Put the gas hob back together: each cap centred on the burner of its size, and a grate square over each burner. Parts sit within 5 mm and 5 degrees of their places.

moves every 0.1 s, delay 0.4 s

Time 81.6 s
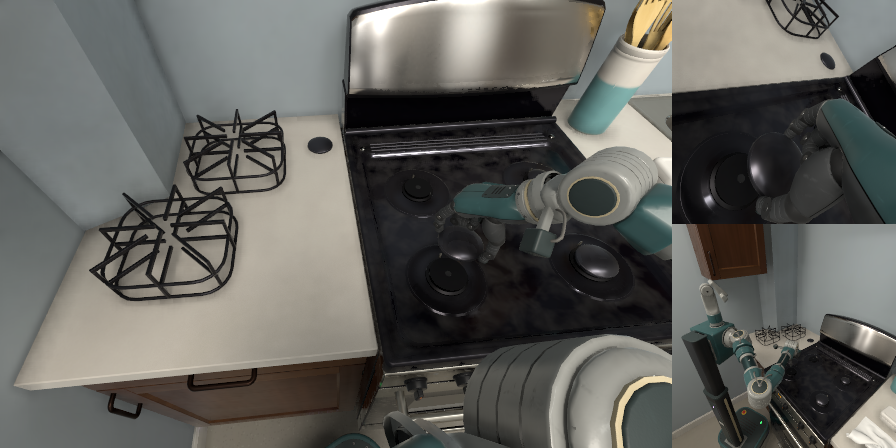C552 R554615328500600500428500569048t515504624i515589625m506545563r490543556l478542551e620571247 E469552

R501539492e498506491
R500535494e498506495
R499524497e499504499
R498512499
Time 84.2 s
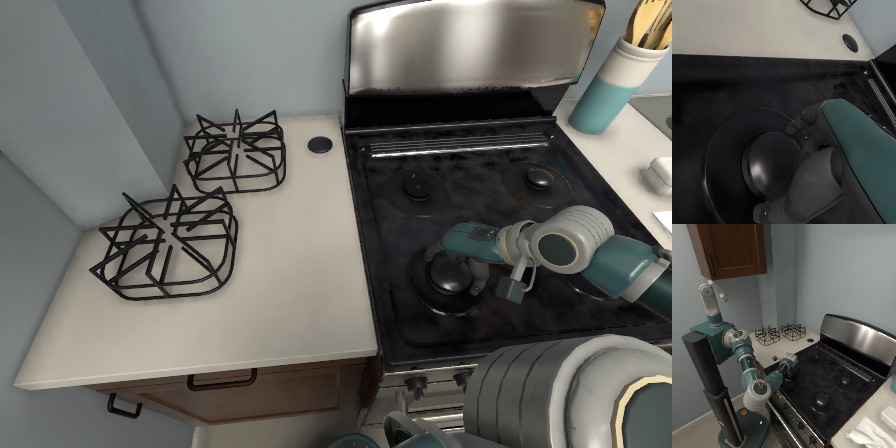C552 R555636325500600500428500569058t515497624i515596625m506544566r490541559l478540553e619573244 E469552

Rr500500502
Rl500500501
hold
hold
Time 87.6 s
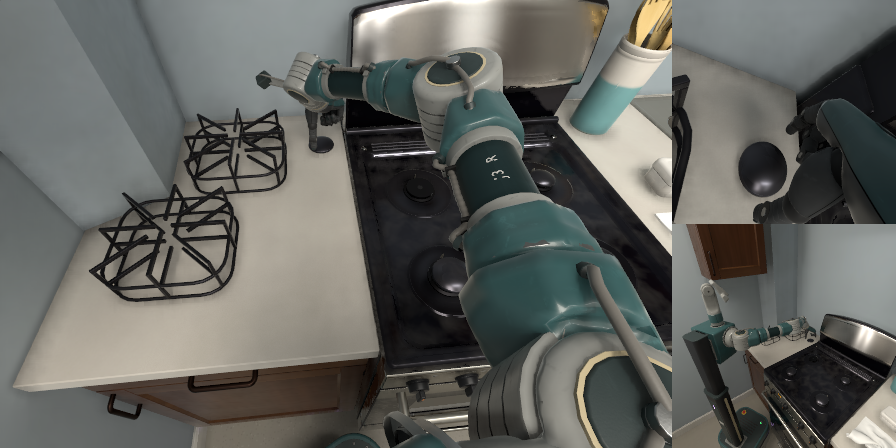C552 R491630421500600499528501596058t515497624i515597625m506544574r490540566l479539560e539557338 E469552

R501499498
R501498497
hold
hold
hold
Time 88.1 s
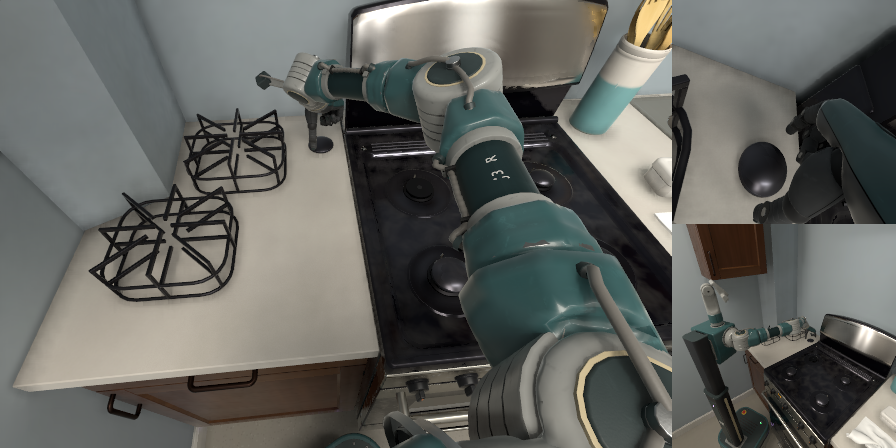C552 R490630421500600500527500596058t515497624i515597625m506544574r490540566l479539560e539558338 E469552

R499508499t499501500i500498500
R498515499t499504500i500495500
R499517499t500506501i501494501
R500512498t500503500i500496500
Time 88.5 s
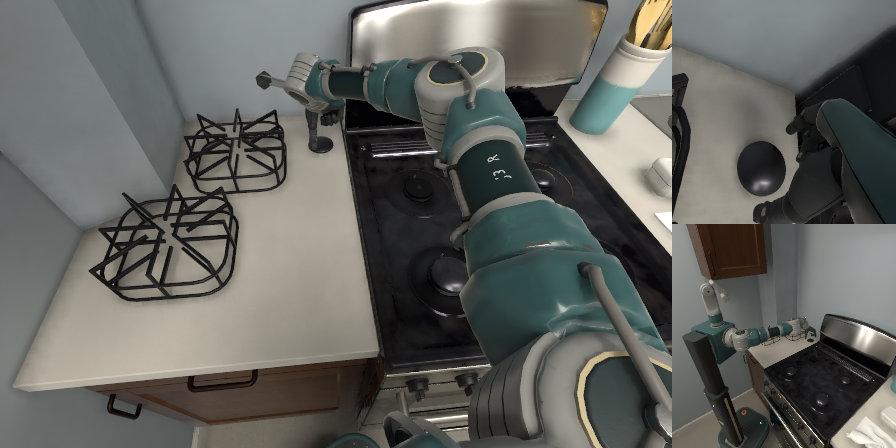C552 R491630421500600500527500596058t515497624i515597625m506544574r490540566l479539560e539557338 E469552

R500508497t500506500i500494500
R499503498t500504500
R500501498t500505500i500494500
R500500497t500505500
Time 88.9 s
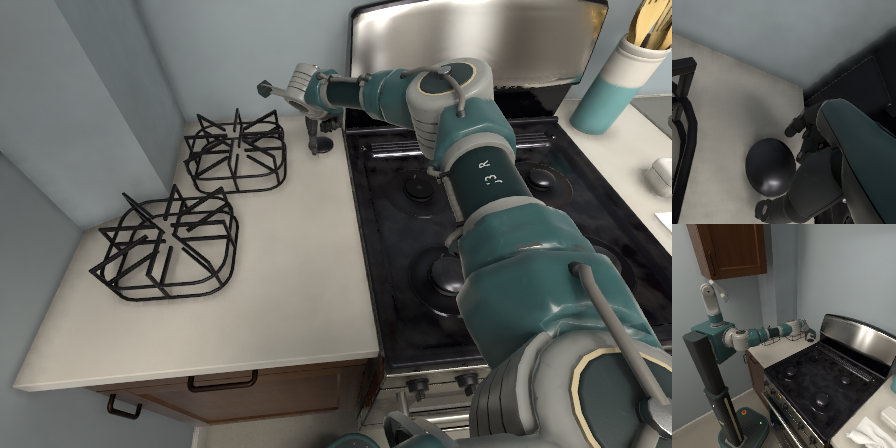C552 R490636421500600500527500596051t515502624i515592625m506544574r490540566l479539560e538560338 E469552

R499501492t501500500i500498500e500497500
R497501486t500504500i500493500m500500499r500500499l500500499
R495501477t500504500m500500497r500500497l501500497
R493501468t500505500i501492500
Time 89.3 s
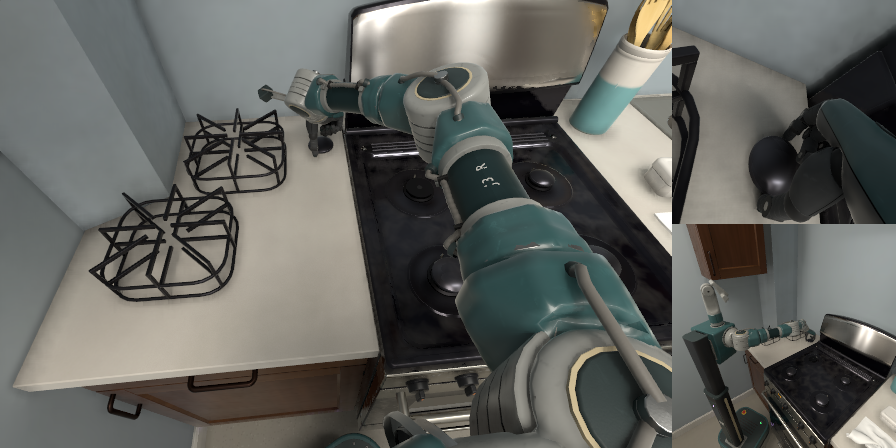C552 R490637421500600500527500596043t515507624i515587625m506544574r490540566l479539560e537562338 E469552

R491501459t500506500m500500497r500500497
R490501453500499500500m500500497r500500497l500500498
R490501450m500500497
R490501449
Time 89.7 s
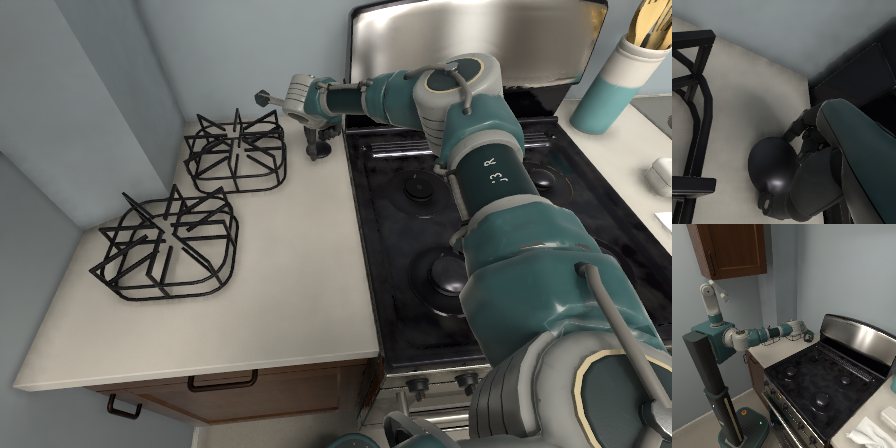C552 R489637415500600500527500596040t515509624i514585625m506544572r490540564l479539558e540559338 E469552

R488501448499499499500i500493500m500500498r500501499l500501498
R488501447
R489501448
R490501449500499500500t501505500r499501499
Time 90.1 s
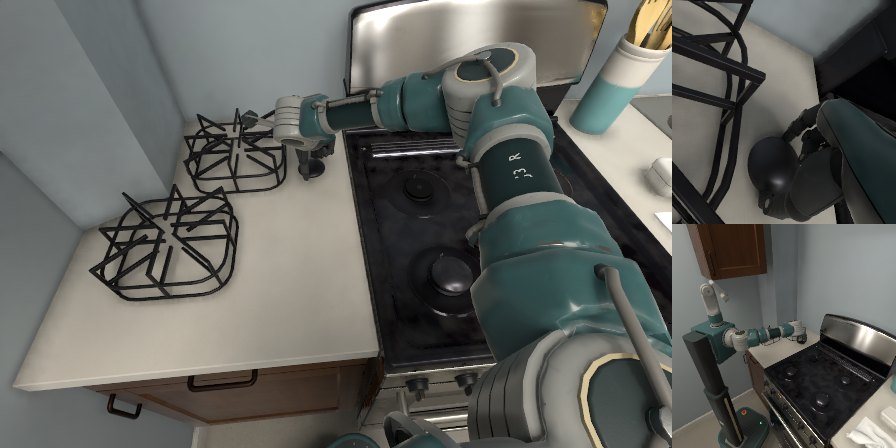C552 R485637397500600501527500596040t515509624i515585625m506544568r490540561l479539555e547556337 E469552

R491501449500498500500
R491501450499498500500
R488500450499497500500
R486499450499497500500
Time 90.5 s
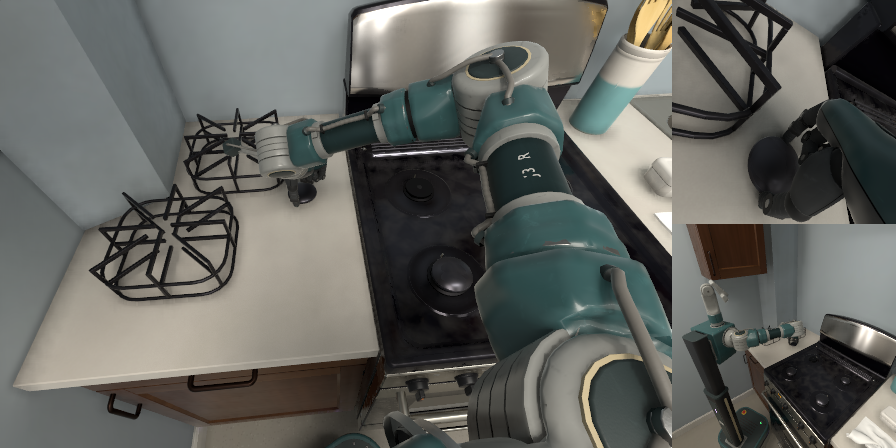C552 R481637376500600500526500597040t515509624i515584625m506544567r490541560l479540554e550555337 E469552

R486499449500497500500
R487499449500497499500
R485500449500496499500e469490503
R484500450499495500500t500507500e465489502
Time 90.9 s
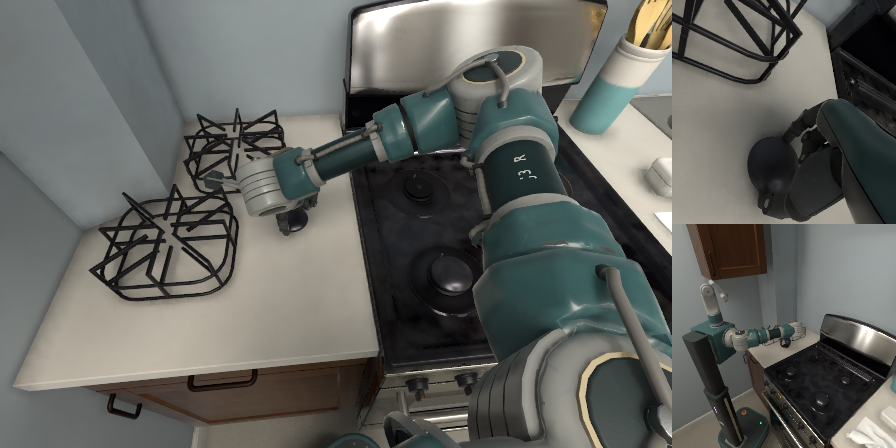C552 R477637356500600500522500598040t515509624i515584625m506544567r490541559l479540554e549557337 E469552

R484500451499493500500
R486502451499492500500t500504500
R486502451500491500500t500502500m500500501r500500501l500500501
R484501451500491500500t500501500i500497500m500500502r500500502l500500502e463508495
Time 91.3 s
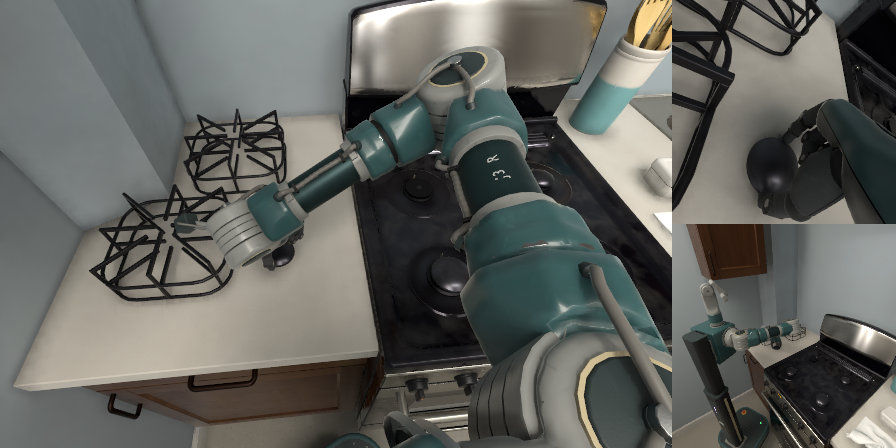C552 R472637335500600501517499599038t516510624i515582625m506544567r490541559l479540554e540558338 E469552

R484501451499491500500i500497500m500500503
R484501451499491499500t501500500r500499502l501500502
R486501455500492499500t501500500i500498500m500500502r500499502
R488501460500493500500i500499500m500500502l501499502
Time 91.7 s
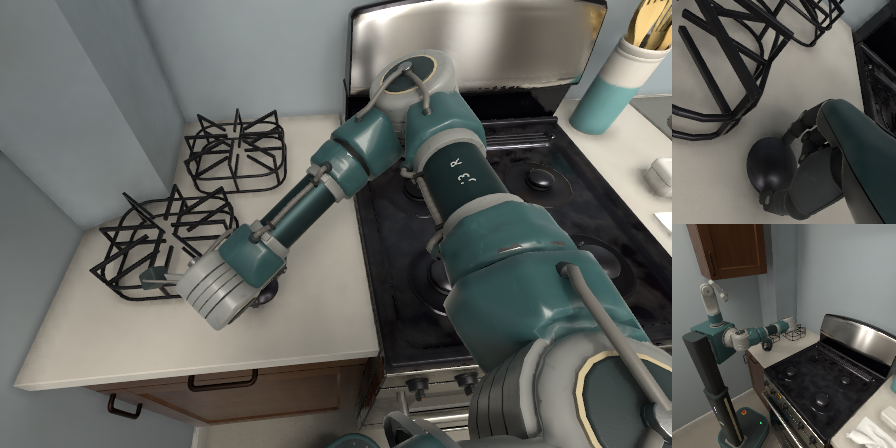C552 R466637315500600500506500600035t515512624i515582625m506544567r490541560l478540554e527558338 E469552

R491502469500495500500r500500502e474508490
R493502478500496500500e481505492
R496502488m500500501l500500501e491502497
hold
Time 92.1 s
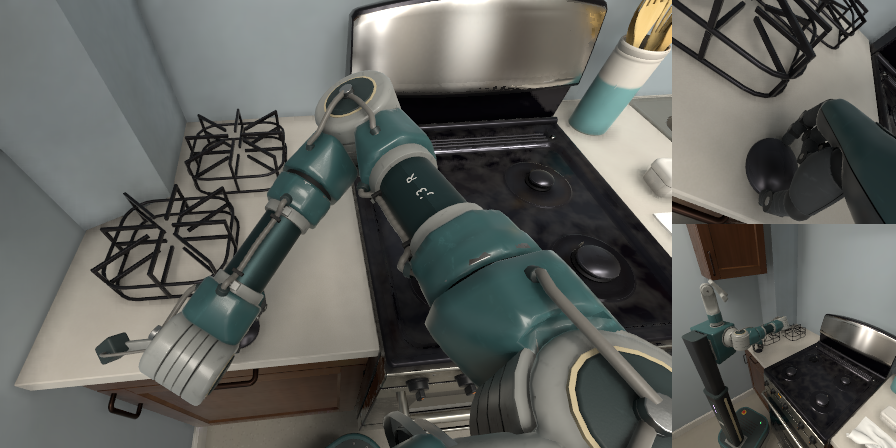C552 R461637297500600500494500600036t516511624i515581625m506544570r490540562l479540556e511563334 E469552

hold
Rm500500501
Rt499500500
R500502498501500500500t499500500i500499500
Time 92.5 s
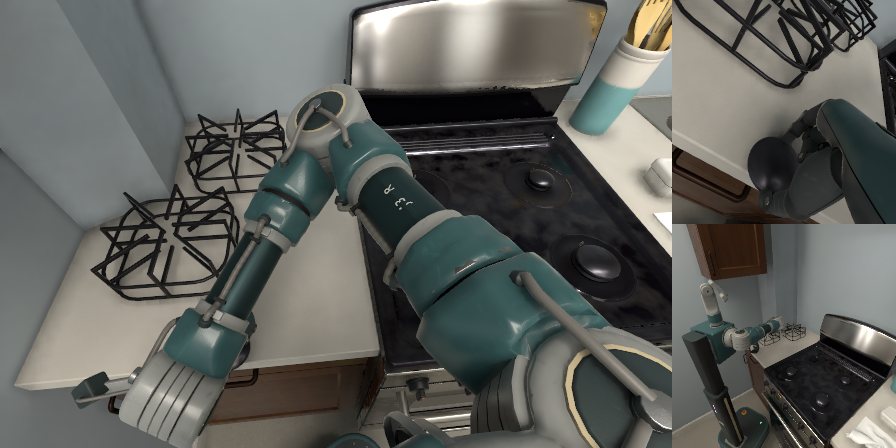C552 R459637289500600500489500599037t516511624i514583625m506544572r490540564l479539558e502565330 E469552

R500502497502500500500t500499500i500501500m500500499
R500505496504500500500
R500507496506500500500t500501500i501498500m500500502r500500502l500500501
R500507496t500504500i501495501m500500502
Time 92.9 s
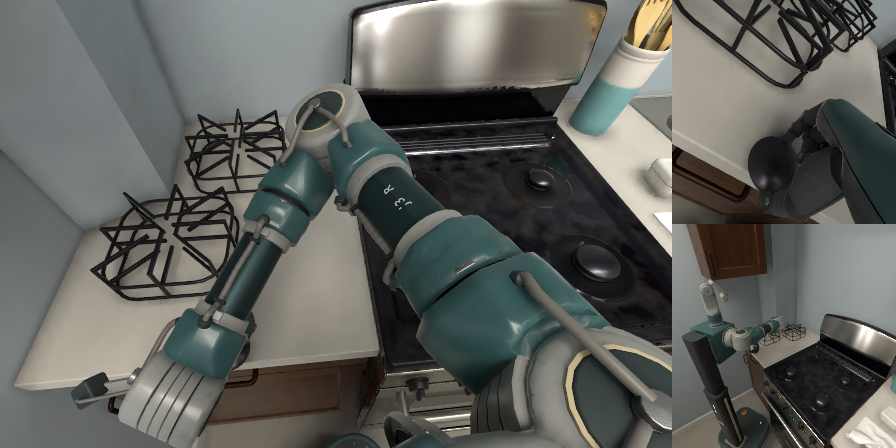C552 R459637289500600501489499599037t516511624i514583625m506544573r490541564l479539558e502565330 E469552

R500505496t500506500i502491501m500500499r500500499l500500499
R500504496m500500497r500500497l501500497
Ri501490500m500500497
Rm500500497r500500497l501501498
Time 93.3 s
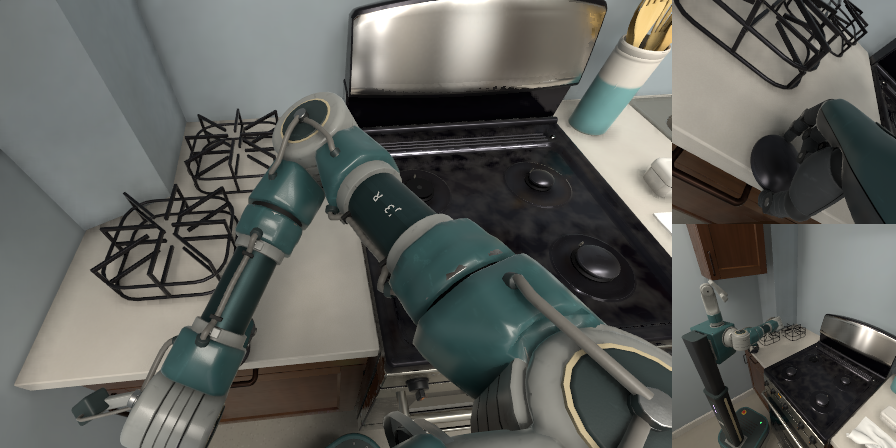C552 R459638289499600508489492599040t516510624i514586625m506543573r490540565l478539559e498566328 E469552

Rm500500497r500500497l500501498
Rm500500497
hold
R500503497m500500498r500501499l500500499
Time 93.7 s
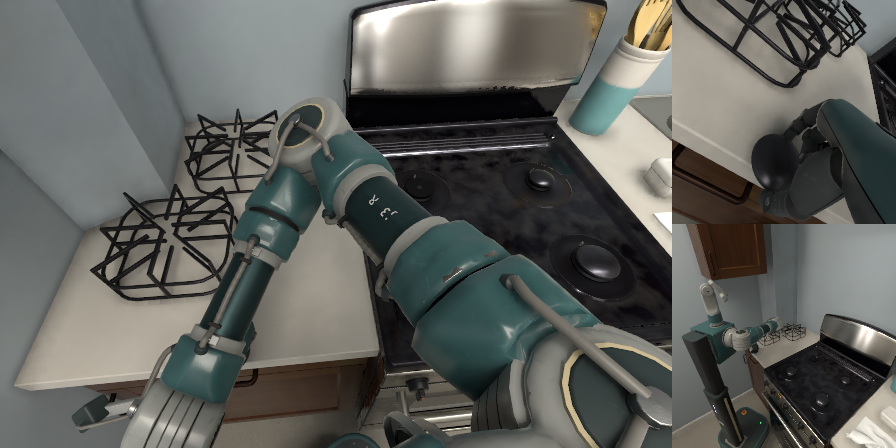C552 R459639288499600508489492599040t515511624i515588625m506544571r490540563l479539556e497567327 E469552

R500502492t501504500i501491500
R500501486500500500500m500501500
R501501481t501503500m500500501l501500501
R502501479t500504500i500492500r500500501e487508491
R502501481i500493500m500500501e487504491
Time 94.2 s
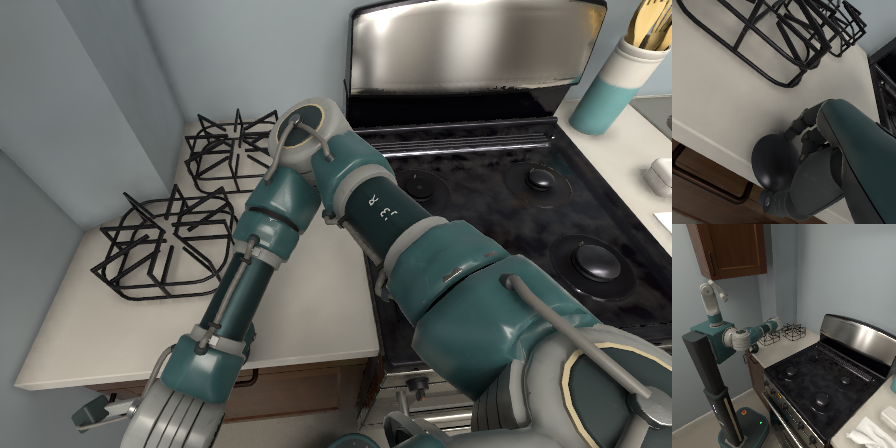C552 R459639288499600508489492599040t515511624i514588625m506544567r490541560l479540554e497567327 E469552

R502501484m500500501l500500501e486498491
R501504489505500500500r500500501e477491486
R500507494510500501500m500500501e469486479
R500507497512500501500t500504500e466481474
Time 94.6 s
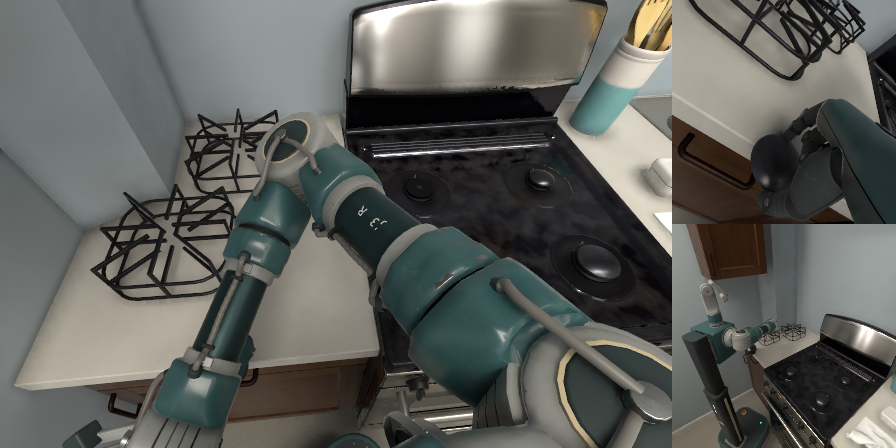C552 R460638281499600509489491599040t516510625i515587625m506544567r490541560l479540554e492571324 E469552

R499507498512500500500e468484472
R499505499508500500500e480490482
Re493495494
hold
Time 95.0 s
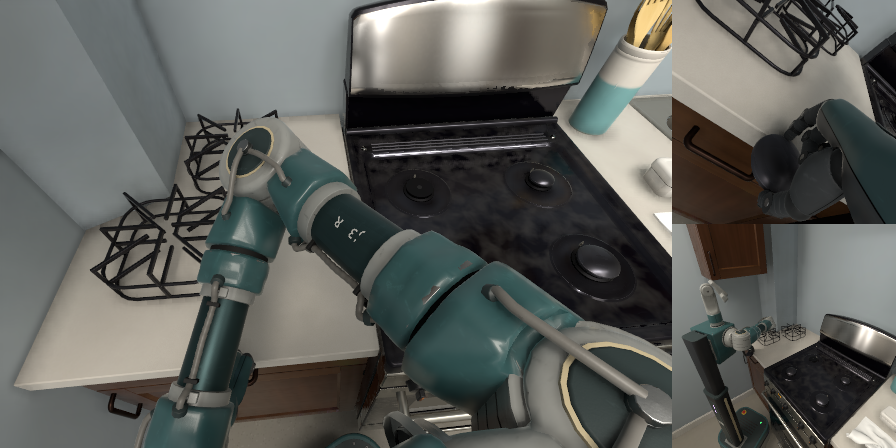C552 R460639277498599516489484598041t516510625i514587625m506544568r490541561l479540555e483568317 E469552

hold
R500498500498500500500t500507500i501492501m500500501
R500494500497500499500t500512499i501487500m500500499r500500499l500500499
R500489504492500499500t501513499m500500497r500500497l500501498e519492520
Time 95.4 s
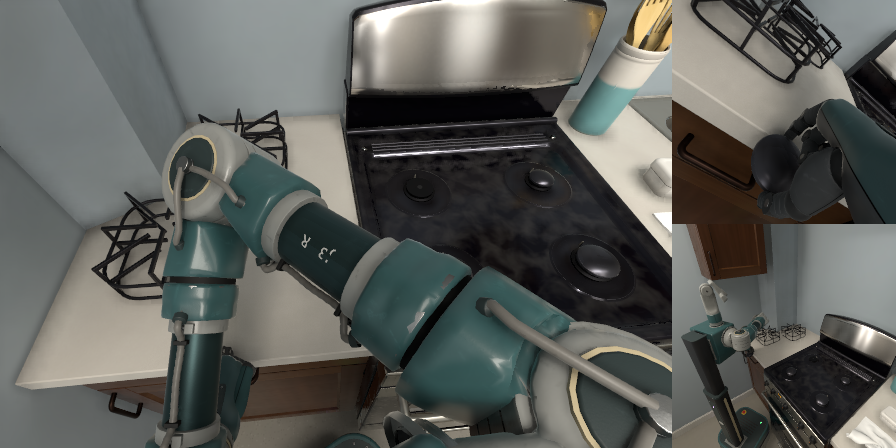C552 R460641278497596528489472595042t516509625i514587625m506544569r490541561l479540555e474563310 E469552

R500484509486501499500e535491532
R499480519482501498500m500500497r500501497l501501498e549481541
R498478525483500498500
R499476521489499500500m500500497r500501498l500501498
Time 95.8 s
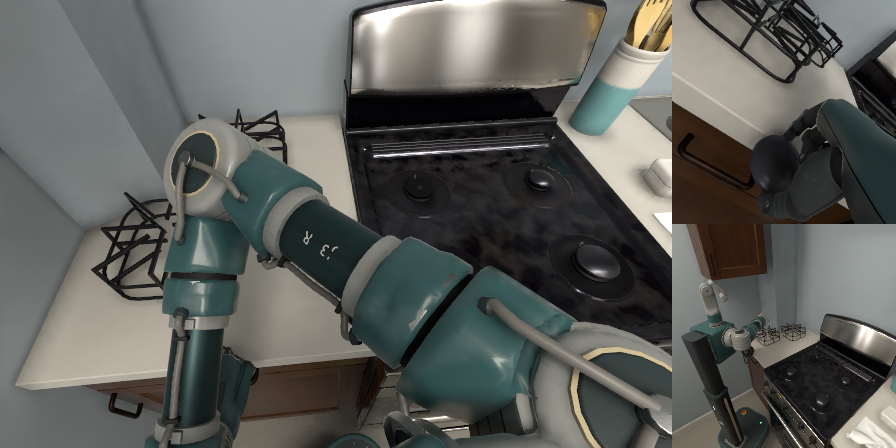C552 R460640278497597526489474596041t515509625i514586625m506544569r490541561l478540555e475562311 E469552

R504477514
R512483523499501500500
R520491538500502500500e550481518
R524496549500503500500
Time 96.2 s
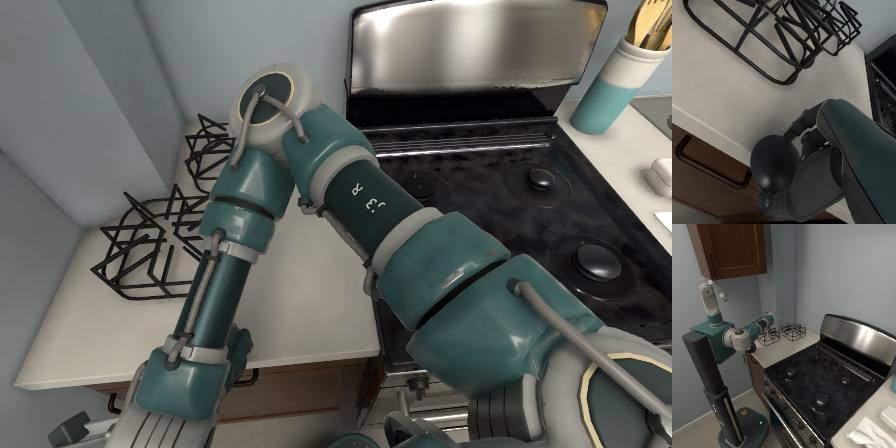C552 R460632284500600504489496599041t516509624i514586625m506544565r490542558l479541553e492554325 E469552

R525497551501503500500t500512499m500501500r499501499
R524497551501504500500
R525496549501504500500e561490503
R528495547500504500500e562490498
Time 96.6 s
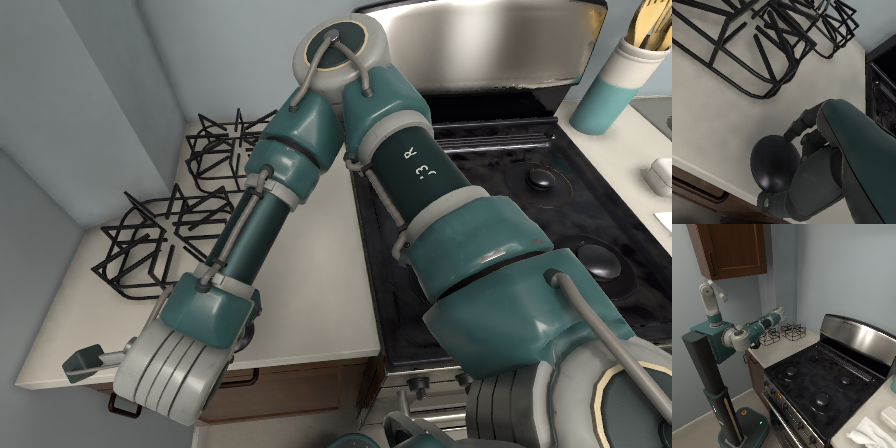C552 R464625295500600499490501600041t516509624i514586625m506544563r490542557l478542551e509546333 E469552

R532494545500504500500e563492494
R535494543501504500500e562499490
R538496540501504500500e564511486
R541496538501504500500e565516482
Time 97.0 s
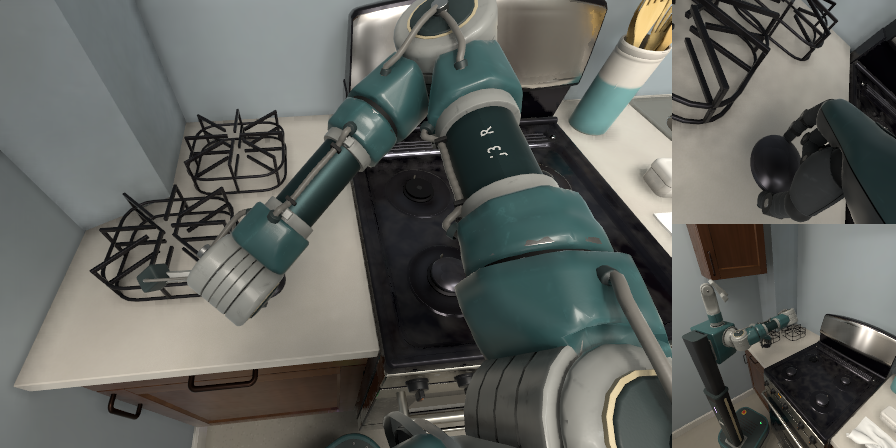C552 R474624316500600499495501600041t516509624i514586625m506545563r490543556l478542551e534542337 E469552

R543494537500504500500e563520476
R543493536501504500500e557516473
R544494535501504500500e548514471
R546493534501504500500e544509469
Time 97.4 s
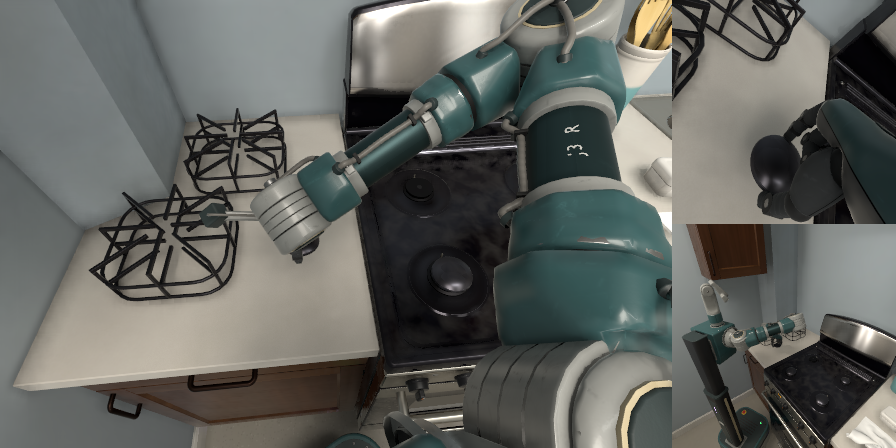C552 R488622335500600499501501600041t516509624i514586625m506545563r489543556l478542551e560541334 E469552

R548494532500504500500
R548493530500503500500
R547492529501503500500
R547493529501503499500
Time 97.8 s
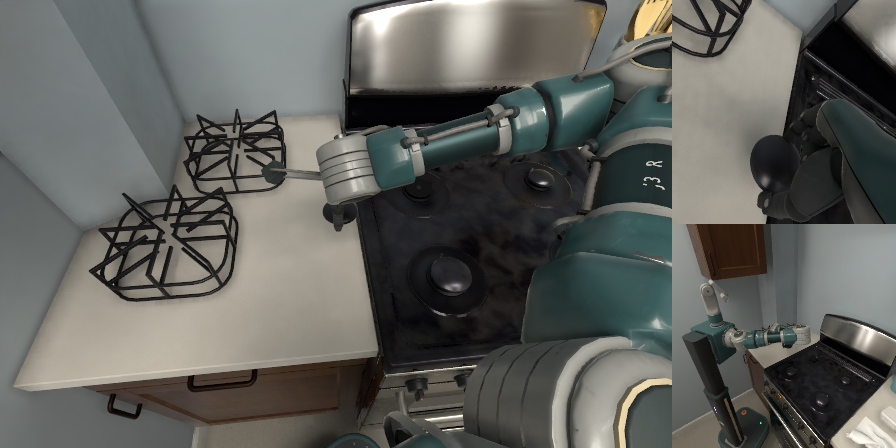C552 R506620352500600500506500600041t516509624i514586625m506545563r489543556l478542551e584548323 E469552

R547494530501503499500
R547495530500503500500
R544495528
R535495521
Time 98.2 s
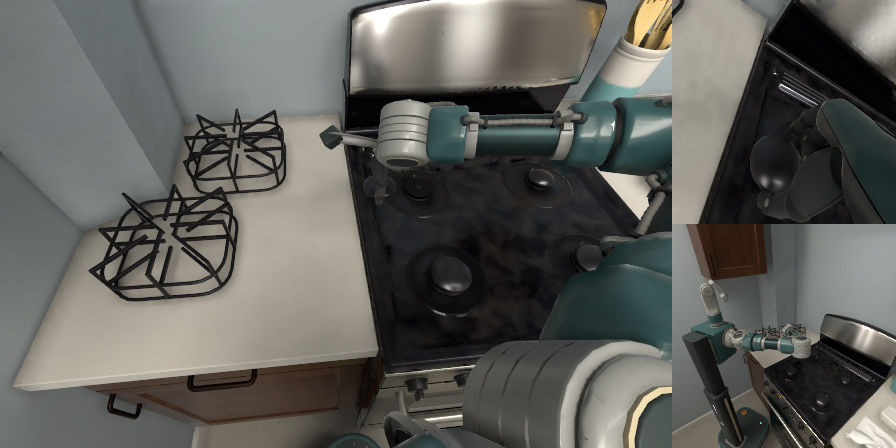C552 R526618366499600499511501599041t516509624i514586625m506545563r489543556l478542551e599553311 E469552

R524496514
R512497506
R503498501
hold
